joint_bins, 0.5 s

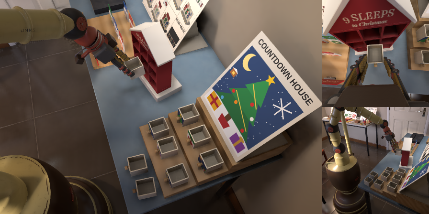R joints -33 -3 24 102 -23 34 44, 561 275 936, 46 4 -88, 10 -100 0, 51. Torso joints 24. Base. Camera 474 -325 1639, 18 48 -86, 94 -35 0

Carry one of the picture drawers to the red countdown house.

127 131 128 125 127 130 131 79 128 128 128 128
